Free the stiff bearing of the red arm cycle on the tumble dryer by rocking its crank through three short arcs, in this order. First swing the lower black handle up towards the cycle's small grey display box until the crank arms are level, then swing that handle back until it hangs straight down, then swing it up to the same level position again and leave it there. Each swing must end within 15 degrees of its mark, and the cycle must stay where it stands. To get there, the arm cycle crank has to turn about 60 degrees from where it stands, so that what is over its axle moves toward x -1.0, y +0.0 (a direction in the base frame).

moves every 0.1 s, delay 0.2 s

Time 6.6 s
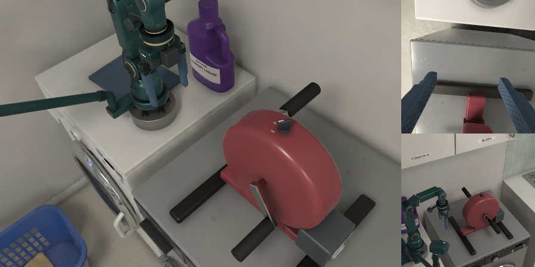C550 R470642399500600499574500567080

hold
R503499500499502500500
R507498499498505500500
R516495497495512499500
R526491494491521498500
R538487492487530495500
R548484490484537491500
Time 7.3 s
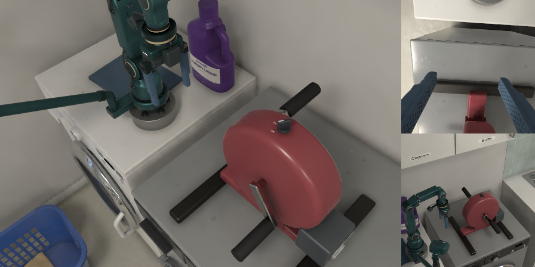C550 R472641398500600497577501564080

R556483489483541486500
R560483489483542482500
R562484490485542478500
R562484490487540474500
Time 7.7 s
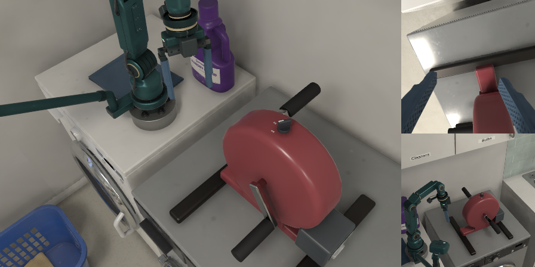C550 R485637395503598481595504532080

R562485490490538470500
R562486490492536467500
R563487490495534464500
R564488490498531462500
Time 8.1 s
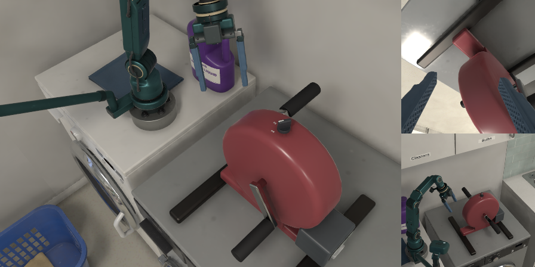C550 R504632392513591462598481489080

R561490491501527462500
R555492492503522464500
R544494494504516470500
R532495496504511478500
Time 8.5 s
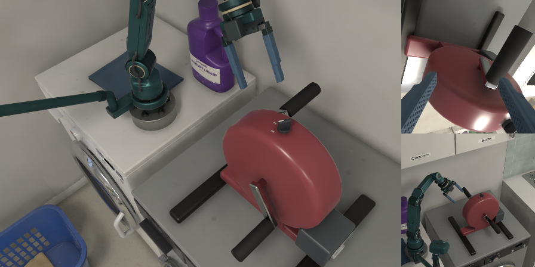C550 R524628389531581449574446459080

R519497497503506486500
R510498498502503493500
hold
hold
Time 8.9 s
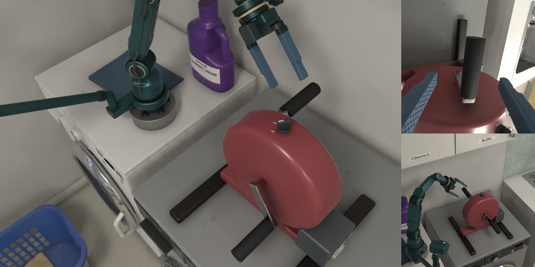C550 R536627387544572446549431447080

R500500500
hold
R501502499500500500496
R505508494
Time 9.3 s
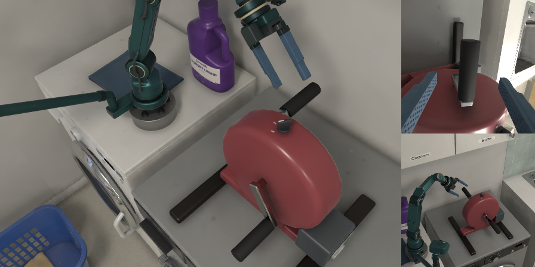C550 R537626387545571447547430446080

R511516488500499500481
R519526480
R524532475500498500493
R522530477
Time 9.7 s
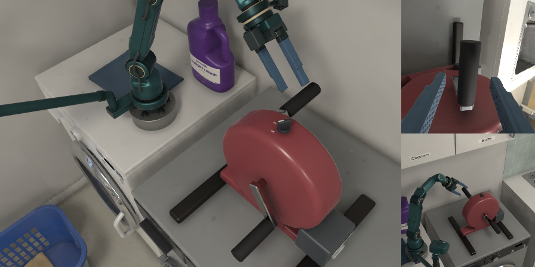C550 R539629385546571447547430447057

R516523483
R509513491
hold
hold
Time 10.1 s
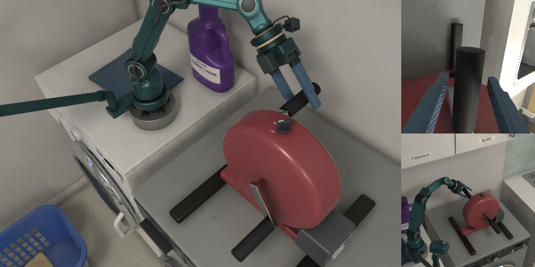C550 R545638378546571448548430447050

R500500499499500499478
hold
hold
R500500500500500500497
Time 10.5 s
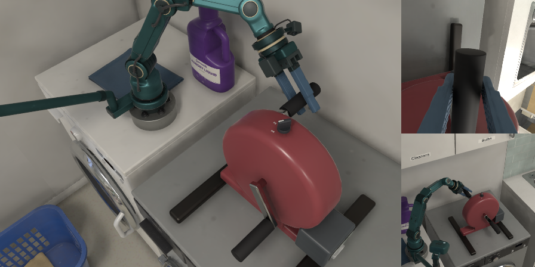C550 R546639377547571447548430447029

hold
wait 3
R495504505501500501500
R490510510503500503500
R483523518505500505500
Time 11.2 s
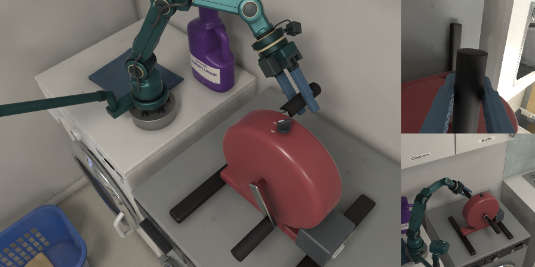C550 R546639377547571447548429448030

R479536522507500507503
R479548523508500508497
R482553519509500508494
R488548513508500507500
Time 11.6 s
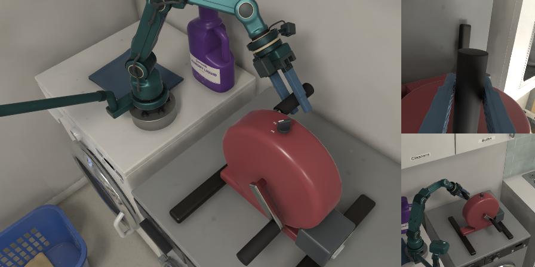C550 R542644381545574450550433445033

R493538508506500506500
R496524504504500504497
hold
hold
